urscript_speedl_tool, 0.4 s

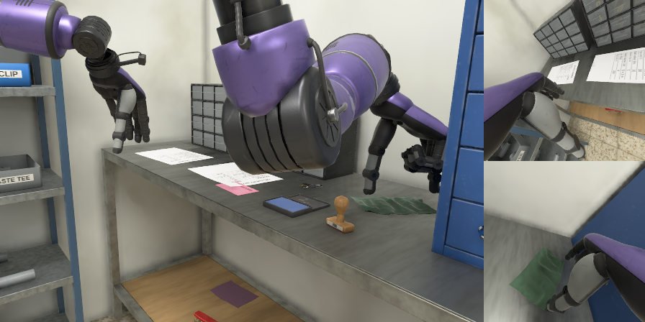R 407 254 892, 0 100 0, 99 0 11, 100, tips 26 -4 218, 26 168 220, 11 77 130, -18 70 115, -38 68 104. L -348 198 1160, 0 100 0, -11 0 -99, 168, tips 26 19 216, 37 -182 218, 7 -183 219, -22 -184 213, -49 -181 180. Camera 1207, 0 22 98, 100 -1 0

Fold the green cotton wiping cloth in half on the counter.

speedl(in_tool([0.015, -0.001, 0.006, 0.00, 0.00, 0.01]), a=5) # right
rq_move(114) # right
set_thumb([0.001, 0.009, -0.001]) # right
set_index([0.000, -0.011, -0.002]) # right
set_middle([0.000, 0.000, 0.000]) # right
set_ring([0.000, 0.000, 0.000]) # right
set_little([0.000, 0.000, 0.000]) # right
speedl(in_tool([0.000, 0.000, 0.000, 0.00, 0.00, 0.00]), a=5) # left
rq_move(0) # left
set_thumb([0.000, 0.000, 0.000]) # left
set_index([0.000, 0.000, 0.000]) # left
set_middle([0.000, 0.000, 0.000]) # left
set_ring([0.000, 0.000, 0.000]) # left
set_little([0.000, 0.000, 0.000]) # left
